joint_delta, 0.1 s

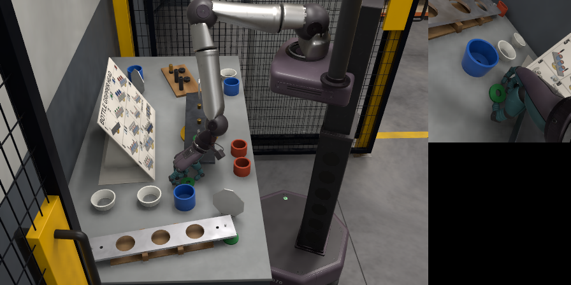R joints -24 85 34 100 26 -45 -51, 342 390 5, 0 0 -100, 74 67 -1, 35, tips 15 13 110, 15 81 111, 6 44 74, -10 40 66, -21 39 59. Torso joints 857. Base. Camera -118 1324 1033, 28 -72 -63, -93 -36 0

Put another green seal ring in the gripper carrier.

R500506499496495499502501t500500500i500500500m500500499r500500500l500500500
